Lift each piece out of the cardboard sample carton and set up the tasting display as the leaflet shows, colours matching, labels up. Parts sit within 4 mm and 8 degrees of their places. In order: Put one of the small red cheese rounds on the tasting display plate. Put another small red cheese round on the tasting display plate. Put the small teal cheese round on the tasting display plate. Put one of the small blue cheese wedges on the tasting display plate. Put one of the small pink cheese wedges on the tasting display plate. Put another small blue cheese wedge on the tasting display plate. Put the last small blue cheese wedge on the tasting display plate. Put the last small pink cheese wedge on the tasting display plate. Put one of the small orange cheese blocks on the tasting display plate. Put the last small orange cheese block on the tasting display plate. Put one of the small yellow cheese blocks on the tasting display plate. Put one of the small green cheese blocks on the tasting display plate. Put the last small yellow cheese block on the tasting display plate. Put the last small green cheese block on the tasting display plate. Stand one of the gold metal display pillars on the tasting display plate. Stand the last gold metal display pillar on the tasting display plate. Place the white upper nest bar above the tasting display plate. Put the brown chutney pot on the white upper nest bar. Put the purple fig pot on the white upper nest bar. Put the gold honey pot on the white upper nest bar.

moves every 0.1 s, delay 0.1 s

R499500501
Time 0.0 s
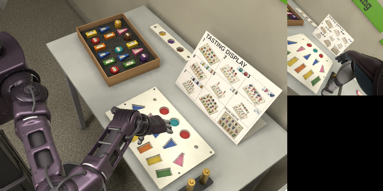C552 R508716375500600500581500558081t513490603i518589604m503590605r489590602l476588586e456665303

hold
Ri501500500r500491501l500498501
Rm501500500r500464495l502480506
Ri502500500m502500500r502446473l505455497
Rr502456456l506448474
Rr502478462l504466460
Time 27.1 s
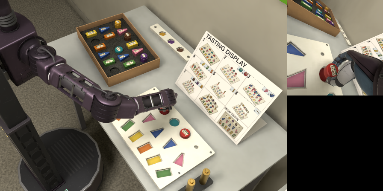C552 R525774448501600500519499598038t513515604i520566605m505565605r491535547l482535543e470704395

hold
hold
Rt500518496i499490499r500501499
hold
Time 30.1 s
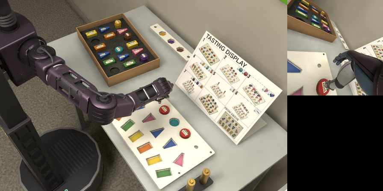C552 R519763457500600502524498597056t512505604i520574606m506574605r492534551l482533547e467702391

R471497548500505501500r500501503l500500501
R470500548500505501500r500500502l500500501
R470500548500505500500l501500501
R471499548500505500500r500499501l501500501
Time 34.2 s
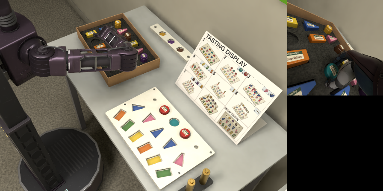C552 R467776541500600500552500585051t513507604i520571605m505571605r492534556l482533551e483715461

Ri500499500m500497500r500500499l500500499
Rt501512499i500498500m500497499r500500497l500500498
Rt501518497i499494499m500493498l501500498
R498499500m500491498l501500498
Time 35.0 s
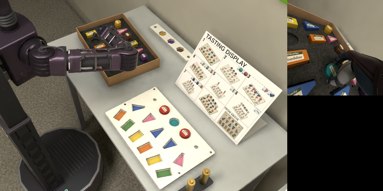C552 R467776541500600500552500585038t513514604i520566605m505565605r492534552l483533547e483714461

R503469492
R512465479500499500500t501518497i499492499m500490498r500500498l500500498
R520471465
R526484456500499500500
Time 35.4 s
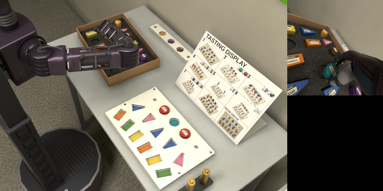C552 R471763536500600500552500586038t513514604i520565605m505565605r492533550l482533545e486705451

R529494452500499500500r500501498l500501499
R530498450e497493441
R529499451499499500500
R529500451499498500500
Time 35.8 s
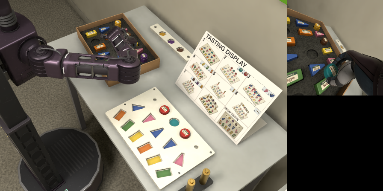C552 R482760519500600501551500586038t513514605i520565605m505565605r492534548l482534544e486703433

R530500450
R530500450500499500500r499501499l500501499
R530499451500499500500
R529499452
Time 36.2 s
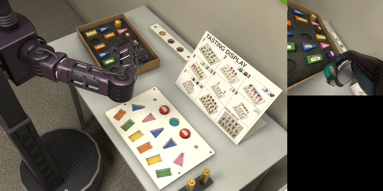C552 R494760498500600500549500587038t513514605i520565605m505565605r492535547l482534543e480702411

R530499451499499500500
R531500450
R530500451500499500500
R530500451500498499500
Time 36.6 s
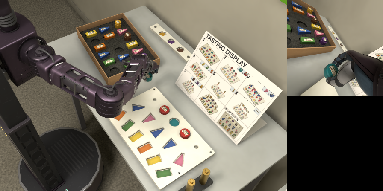C552 R507760477499600500548500588038t513514605i520565605m505565605r491535547l482535543e471702397

R530500452
R530500451
R530500451499499500500
R530500451499498500500
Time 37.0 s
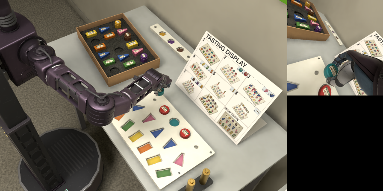C552 R521761454500600500546500589038t513514605i520565605m505565605r491535547l482535543e465701389

R528507454
R526517458
R520524468499499499500
R512527482
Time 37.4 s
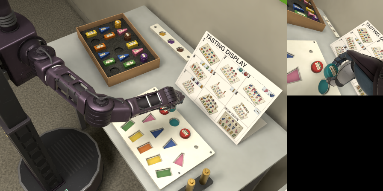C552 R532764437499600500545500589038t513514605i520565605m505565605r491535547l482535543e466702390

R505523493
R500515498500499500500
R499508500
R498506501t500518496r500501500
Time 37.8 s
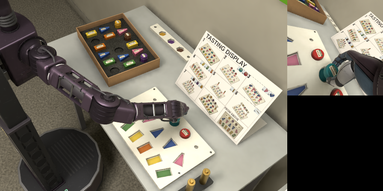C552 R535773432500600500544500590038t513514605i520565605m505565605r491535547l482535543e469704393

R499504501
hold
hold
hold
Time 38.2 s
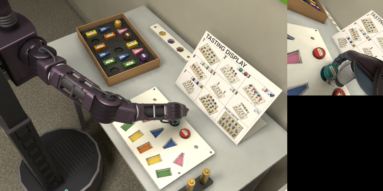C552 R535775432500600500543500590038t512514604i520565605m505565605r491536547l482535543e469704394

hold
hold
R499499502
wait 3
R498504501501502500500
R498509500502503500500
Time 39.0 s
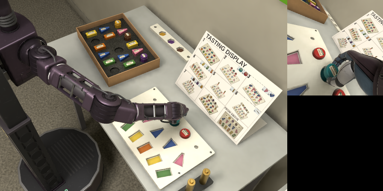C552 R535775432500600500543500590038t512514604i520565605m505565605r491536547l482535543e469704394

R498512500
R499511500
R499507501500501500500
Rt502519496
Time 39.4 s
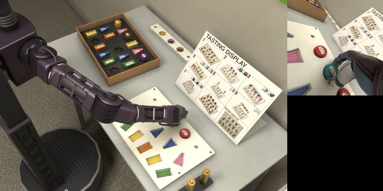C552 R535780432500600502546498589038t512514604i520565605m505565605r491536547l482535543e470705395

hold
hold
Rt502514497i500494499m500493498
R499498501t501505500i500498500m500497500
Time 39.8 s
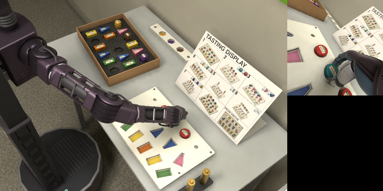C552 R535780432500600502547498588038t512514604i520565605m505565605r491536547l482535543e470705395

Rt500499500i500501500m500501500
R499496501t499497500i499503500m500503500
R499486501t499496500i500505500m500505500
R498474503500499500500t500494500i500507500m500507500r500499504l500499503
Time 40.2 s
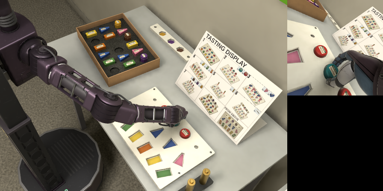C552 R535778432500600502547498588044t512511605i520568605m505568606r491536547l482535543e469705394

R492463511500496500500i500504500m500504500r500499503
R486459522500494500500t501498500r500498506l501498505
R479468534500492500500r500500503l500500503
R473482543500491500500r500500503
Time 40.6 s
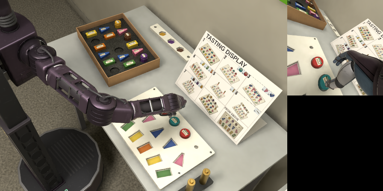C552 R532765438500600502541498591053t512507605i520572605m505572606r491534552l482533547e466702391

R470493549500491500500r500500502l500500501
R470497550500491500500
R470499550500491501500
R469500550500491501500r500500501l500500501
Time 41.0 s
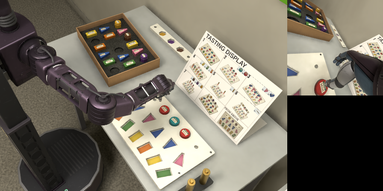C552 R518762460500600501528499596052t512507605i520572605m505572606r491534554l482533548e468702392

R469500550500491500500r500500501
R469499550500491500500
R469499550500491500500l501500501e517501523
R470500549500491500500e517500526
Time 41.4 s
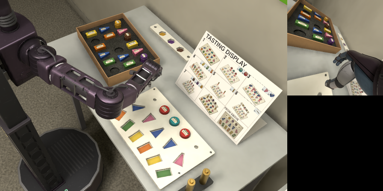C552 R507762478499600501517499599052t512507605i520572605m505572606r491534555l481534549e472703398

R470499550500491500500e517500529
R469500550500491500500l500499500e517502533
R469500550500491500500e516503536
R469500549500491500500e515502540
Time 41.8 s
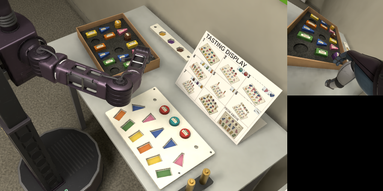C552 R494762501499600500502500600052t512507605i520572605m505572606r491534555l482533550e481704414

R469499549500491500500e513501542
R469499550501491500500e511501545
R469500549501491500500
R470500549500491499500
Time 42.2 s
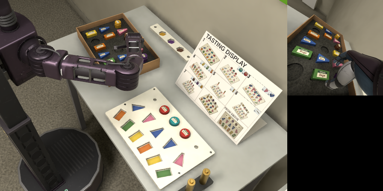C552 R483762519499600500491499600052t512507605i520572605m505572606r491534555l482533550e485704428

R469499549500491499500
R469499549500492500500
R469499549501492500500e495501550
R469499549501491500500
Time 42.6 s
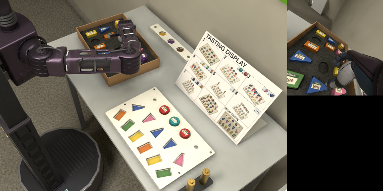C552 R469762541499600500477500597052t512507605i520572605m505572606r491534555l482533550e485706455

R469499549501491499500
R469500549500491499500
R469499549500491499500
R469500549500491500500
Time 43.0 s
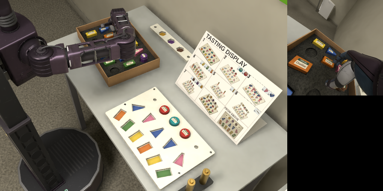C552 R457762562500600499465501593052t512507605i520572605m505572606r491534555l482533550e478708476

R470501548501492500500e470506548
R472503545501492499500e466507546
R477507535501493499500e469509536
R484512523501495499500e476511524
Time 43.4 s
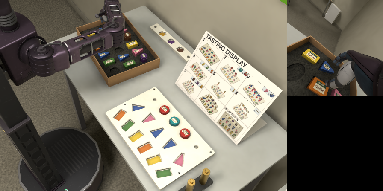C552 R446764580500600499454501589052t512507605i520572605m505572606r491534555l482533550e465711495

R493512511e487509511
R498509504e494506505
R500504500500500500500
hold
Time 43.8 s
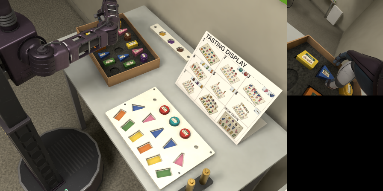C552 R444767583500600500452500588052t512507605i520572605m505572606r491534555l482533550e461713498

hold
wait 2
R500500499
hold
hold
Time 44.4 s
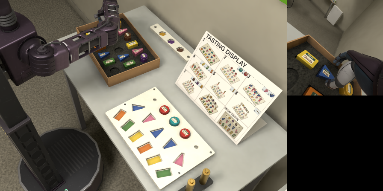C552 R444768583500600500452500588052t512507605i520572605m505572606r491534555l482533550e461714498

R499500499
hold
hold
R499510500t500505500i500495500m500495500
R498521500
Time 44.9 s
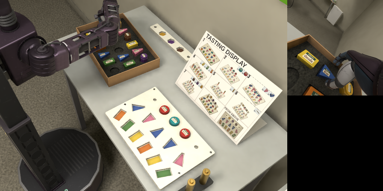C552 R444768582500600500452500588052t512507605i520572605m505572606r491534555l482533550e462714498

R498522499t500501500i500499500m500498500
R499515500t500505500i500498500m500497499
R499508500t500499500i500499500m500499500
Rt500507499i500496500m500496499
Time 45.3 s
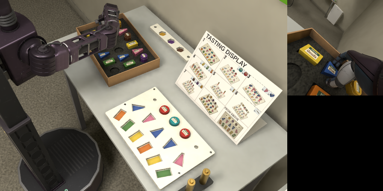C552 R444776582500600500452500588043t513512605i520568605m505567605r491534555l482533550e460718498

Rt500499500i500499500m500500501
Rt500499500m500501500
Rt500498500m500501500
R499499499t500512500i500488500m500488500
Rt500512500m500488500
R499498500t500509500i500491500m500492500
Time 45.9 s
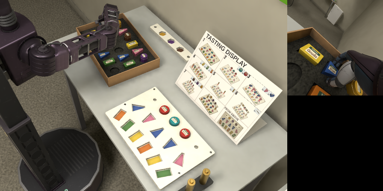C552 R444776582500600500452500588031t513517605i520561606m505561606r491534555l482533550e460719498

Rt500505499i500498499m500499499
Rt501511497i499495498m500498498r500500498l501501498
Rt502517495i499492497m500495497
R499498500t502515495i499491497r500500498
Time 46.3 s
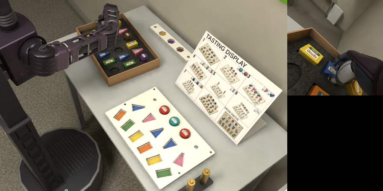C552 R444776582500600500452500588023t512522604i520559605m505556605r492534554l482533549e459719498

R499497500t502516495i499488497m500493498r500500498l500500498
R499489499r500500498
R499478499r500500498l500500498
R502469493500504500500r500500498l500500498
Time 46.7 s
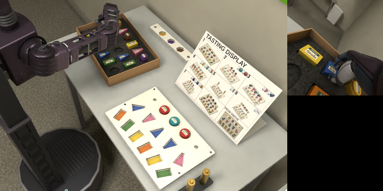C552 R444774582500600500452500588022t512523604i520558605m506555604r492534552l482533547e460718498

R507467483500510500500e525473481
R513473471500515500500r500500498l500501498e532470469
R516483463500518500500e531474465
R518493459500519501500r500501498l500501498e528481461
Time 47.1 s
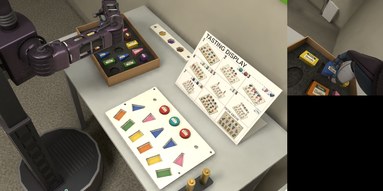C552 R447762576501600500463500593022t512523604i521558605m506555604r492534550l482534545e469708491

R518497458500520501500
R518499458499520500500
R518500459499520500500
R519500459499520500500t503516496r500501499
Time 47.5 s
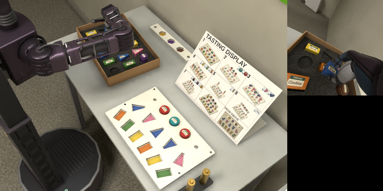C552 R455760559500600500490500600022t512522604i521558605m506555604r492535548l482535543e480701474

R519500458500520501500
R518500459500519500500
R518500459499520500500
R518500459499520500500e505499463
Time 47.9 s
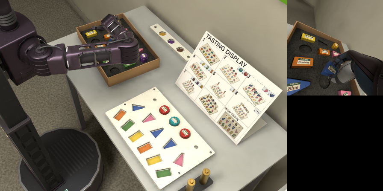C552 R465760540500600501522499598022t513522604i521558605m506555604r492536547l482535543e486703453

R518499459499520500500
R518499459499519500500
R519500458499519500500
R519500459499520500500
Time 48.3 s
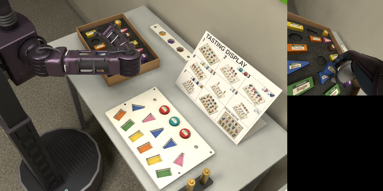C552 R472760525500600500545500589022t513522604i521558605m506555604r492536547l482535543e486703442

R519500459500520500500
R518500459500519500500
R518500459499519500500
R519500458499520500500e491495465
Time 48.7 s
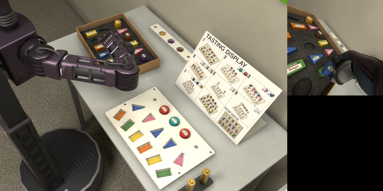C552 R480760507500600501568500573022t513522604i521558605m506555604r492536547l482535543e485704426

R519499459499520500500
R518499459499520500500
R518499459499520500500
R519500459500520500500
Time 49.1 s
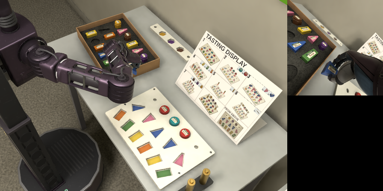C552 R488760490499600500586500551022t513522604i521558605m506555604r492536547l482535543e480703412

R519500460500519500500t503517495
R519500459499519499500
R519500459499520499500
R519500459500520500500
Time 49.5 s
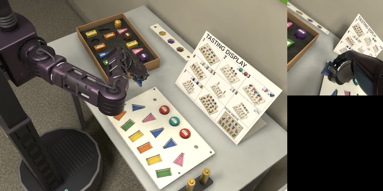C552 R496760473500600501597500525022t513522604i521558605m506555604r492536547l482535543e473703399

R519499459500520500500
R519499460499519500500
R519499460499520500500
R519500460499520500500
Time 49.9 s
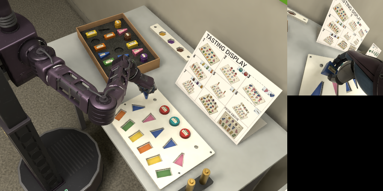C552 R505760455500600501600500497022t513522604i521558605m506555604r492536547l482535543e466702391

R519500459500520500500
R519499459500519499500
R519499459500520499500
R519500459499520500500
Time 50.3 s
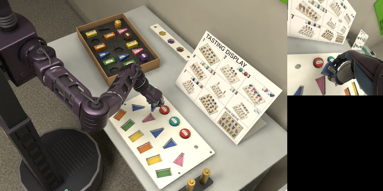C552 R514760436500600501594500466022t513522604i521558605m506555604r492536547l482535543e460701384

R520500459499520500500
R519500460499519500500
R519502459500520499500
R518508461500520499500
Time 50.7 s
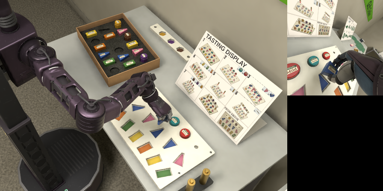C552 R521761421499600501583501444022t513522604i521558605m506555604r492536547l482535543e458701383

R517516464499520500500
R513523473499518500500
R508526485499515499500
R503523493499510499500
